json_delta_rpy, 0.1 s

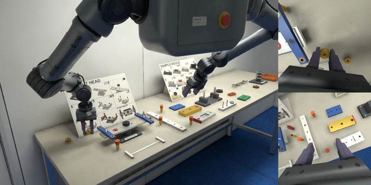R 340 -305 195, 53 0 -85, 0 -100 0, 66. L 415 278 72, 1 0 -100, 26 97 0, 28. Base. Camera -584 478 618, 85 -42 -33, -45 -89 -3

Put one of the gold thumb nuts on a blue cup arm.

{"left": {"position": {"x": 0.1, "y": -20.1, "z": 15.0}, "rotation": {"roll": -0.1, "pitch": 0.1, "yaw": 0.7}, "grip": 0.00}}
